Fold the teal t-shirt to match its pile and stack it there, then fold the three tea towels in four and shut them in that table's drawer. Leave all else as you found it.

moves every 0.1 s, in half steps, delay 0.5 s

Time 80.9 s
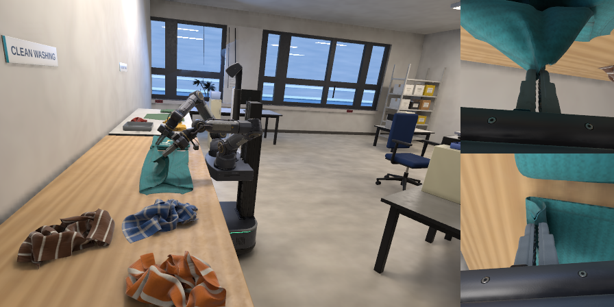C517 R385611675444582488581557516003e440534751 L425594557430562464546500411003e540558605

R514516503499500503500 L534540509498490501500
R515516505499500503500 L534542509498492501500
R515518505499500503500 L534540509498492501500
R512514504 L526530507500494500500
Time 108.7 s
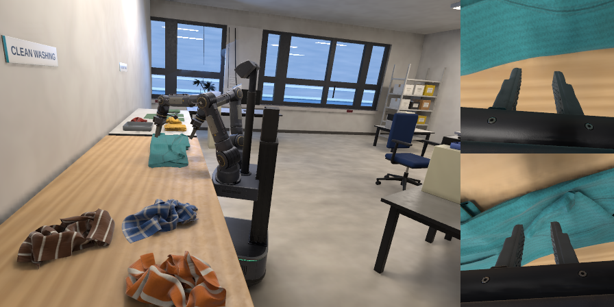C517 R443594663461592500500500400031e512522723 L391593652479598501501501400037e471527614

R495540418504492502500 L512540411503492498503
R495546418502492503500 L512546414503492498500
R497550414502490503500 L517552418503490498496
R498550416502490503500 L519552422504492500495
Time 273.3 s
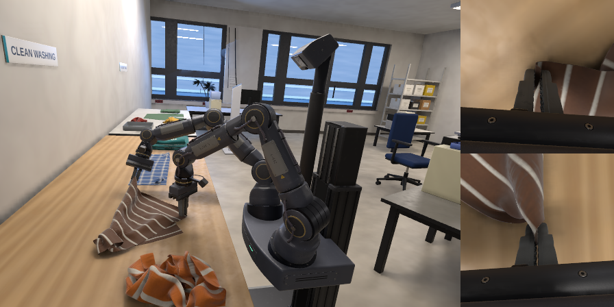C517 R402616510483584448407469481002e486544553 L464625472499600500447500415007e526524449

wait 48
L501502497
L501500497
L502498496
L502496496
L502496499500500500495
hold
L502498499
hold
hold
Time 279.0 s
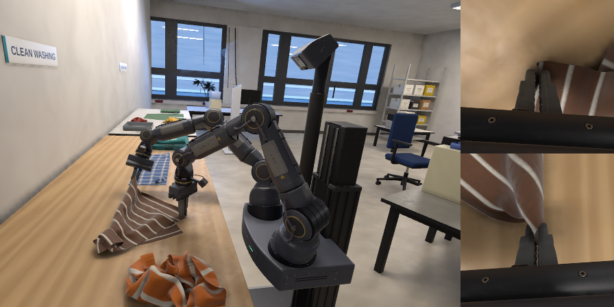C517 R402616510483584448407469481002e486544553 L464625472500600500447500415005e526524449

hold
hold
R512480504501500502500 L500480493502506503500
R522460512 L499456487506512506500
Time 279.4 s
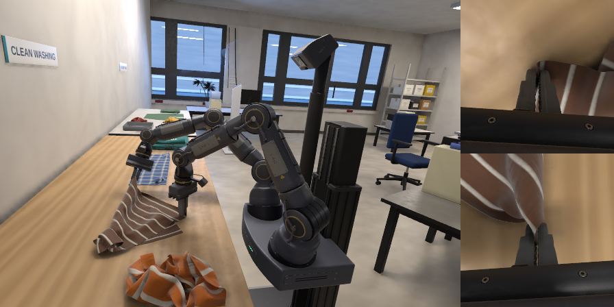C517 R402616510483584448407469481002e486544553 L464625472500600500447500415002e526524449

R533436519499500503500 L499430484508520509500e532472461
R541426524499500503500 L500416481509524511500
R545422526500500504500 L499412479510526512500
R545424526499500503500e556464517 L498416478510526512500
R545428526498500504500 L496420479508526516500
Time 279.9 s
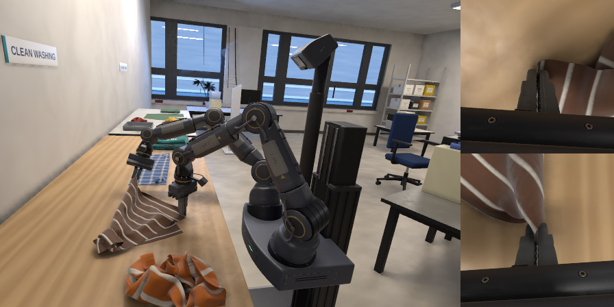C517 R403614511482584449407469481002e487543553 L463622471498600501445500417002e526523448

R545436526499500506500 L497426481503526519500
R547438525499500506500 L497430481500526522500
R546442523499500506500 L499434479500524522500
R544446524499500506500 L499438479500522522500
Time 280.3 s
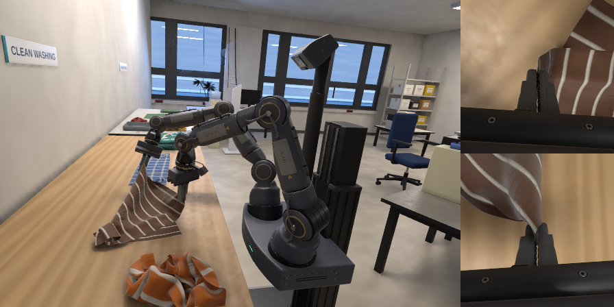C517 R411599516480583449408466481002e497534556 L463606467491599509431500427002e534517438

R546448523499498506500 L499438479498524523500
R547448522499498506500 L499438484498524523500
R548450519499500506500 L500438486500524522500
R548450517499500506500 L500440486500524522500
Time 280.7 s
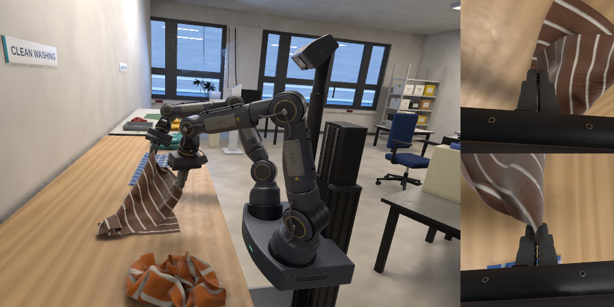C517 R420586522477582448409463482002e509527558 L462591464480597513420491441002e542513427

R547450515499500506500 L498442485500524522500
R547446515499500506500 L499442487498524523500
R549446514 L500440488498524523500
R549442514500500504500 L502436492500524522500
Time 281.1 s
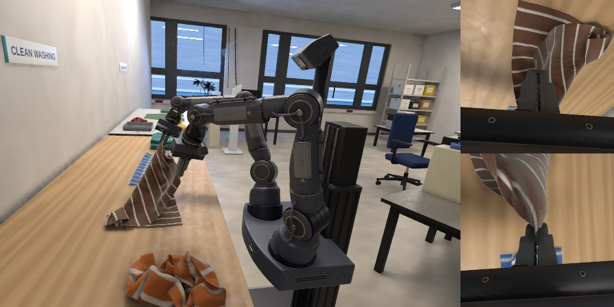C517 R429575527474581447411459482002e521521558 L461578460467593517413478456002e550511419

R548438512500500507500 L504434495500522522500
R544434510498500511500 L509432499498514520500
R543430508495500515500 L514426500497506521500
R540424507496498519500 L523420502496500519500
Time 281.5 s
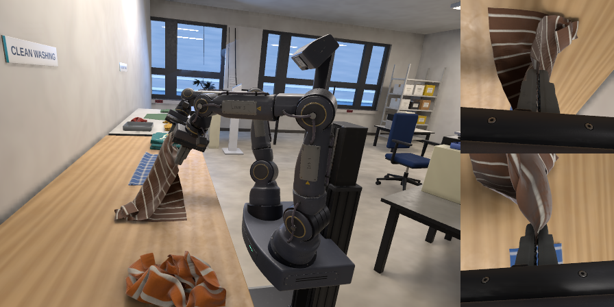C517 R438565530471579446412456483002e532517555 L461566457457587522411463471002e556511412

R539418506496498519500 L528418503496500519500
R538412504496500519500 L538412507496500519500
R537412505497500518500 L544414510497500518500
R537414505497500518500 L550414511497500518500
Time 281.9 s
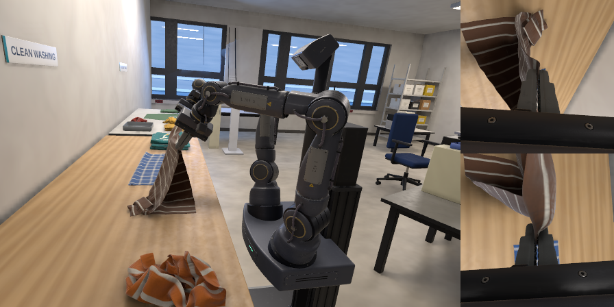C517 R448552533466576445415450483002e543514551 L461552457447580528415450483002e562511406

R537412505496500519500 L554414511497500521500
R539416506496500519500e528498477 L555416508496500519500
R544416505496500519500 L552416507496500519500
R546418506496500519500 L549418507496500519500
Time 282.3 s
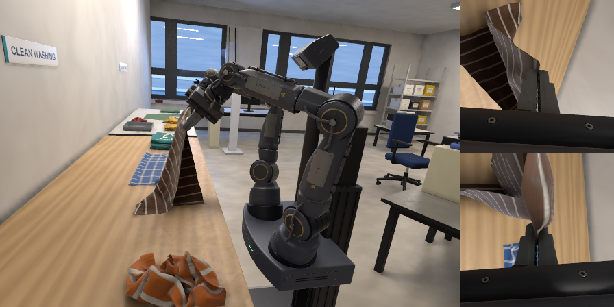C517 R456533534455569443424437485002e555512545 L469533458436572525424437485002e568512400

R548418505495500522500 L548420508497500521500
R550420508495500522500 L549422509497500521500
R550426508496500519500 L548428508496500519500
R539444509497500514500 L538446507498500515500
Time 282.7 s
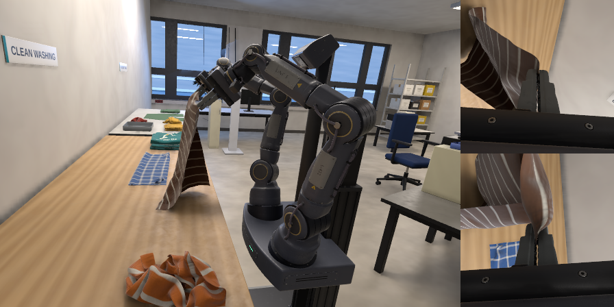C517 R463518536447562442432428486002e560512542 L478517460427565524432428487002e571514397

R525462505499500510500 L525464505499500510500
R513480501499498506500 L512480504499500506500
R504494500
hold
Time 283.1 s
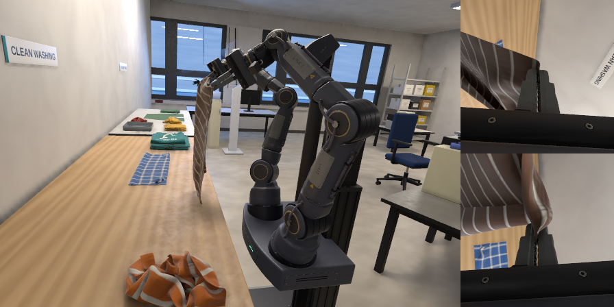C517 R473501537438551440443419489002e565513539 L488501462419554522443419489002e572514396

hold
hold
hold
hold
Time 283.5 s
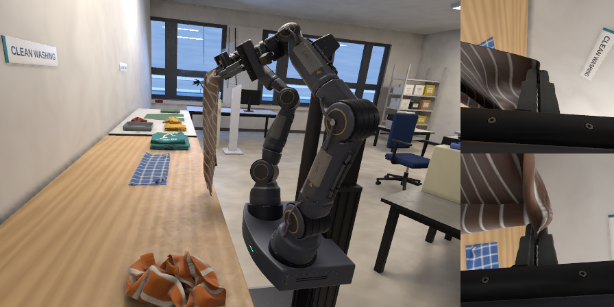C517 R478494538436547439448415489002e567513538 L493494463416549521448415490002e571514396

R501500497 L499500498
hold
hold
hold
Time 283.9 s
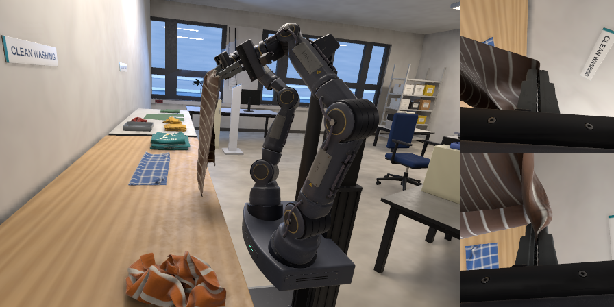C517 R478494538436547439448415490002e567513539 L493494463416549521448415490002e571514396

hold
hold
hold
hold
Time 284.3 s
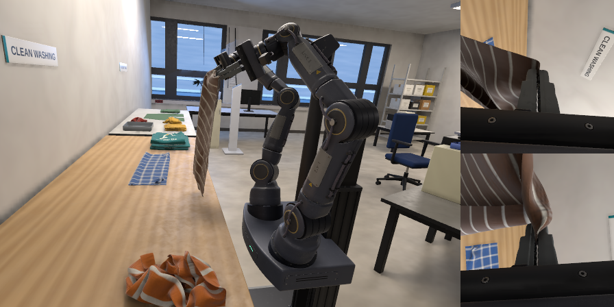C517 R478494538436547439448415490002e567513539 L492494463416549521448415490002e571514396

hold
hold
hold
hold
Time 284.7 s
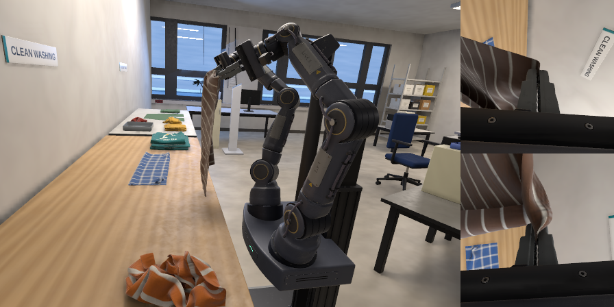C517 R478494538436547439448415490002e567513539 L492494463416549521448415490002e571514396

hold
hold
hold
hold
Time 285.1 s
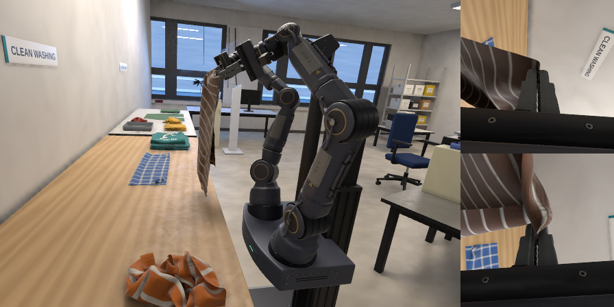C517 R478494538436547439448415490002e567513539 L492494463416549521448415490002e571514396

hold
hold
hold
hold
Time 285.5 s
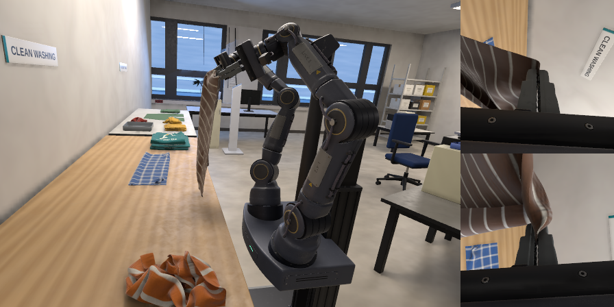C517 R478494538436547439448415490002e567513539 L492494463416549521448415490002e571514396

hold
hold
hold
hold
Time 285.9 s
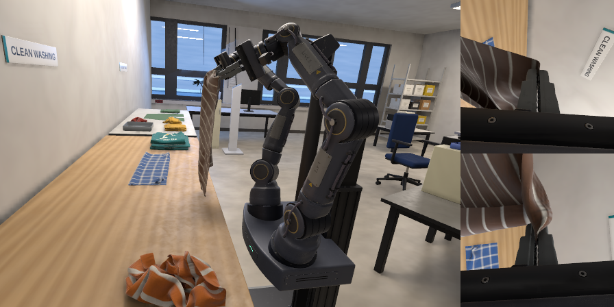C517 R478494538436547439448415490002e567513539 L492494463416549521448415490002e571514396

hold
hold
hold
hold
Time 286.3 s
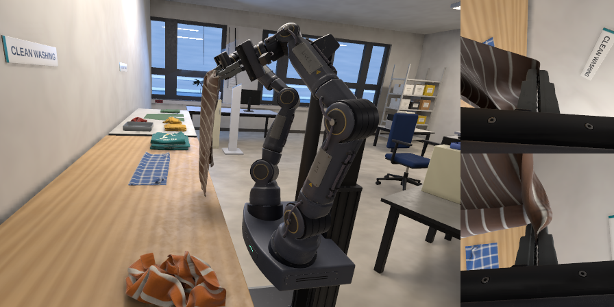C517 R478494538436547439448415490002e567513539 L492494463416549521448415490002e571514396

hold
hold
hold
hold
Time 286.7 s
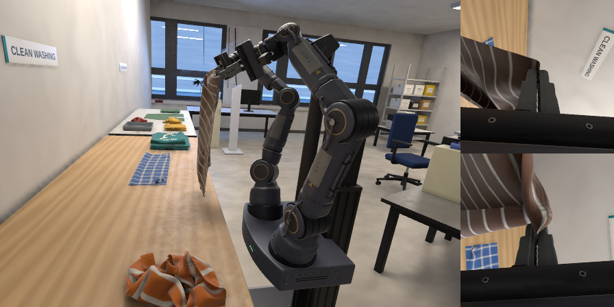C517 R478494538436547439448415490002e567513539 L492494463416549521448415490002e571514396

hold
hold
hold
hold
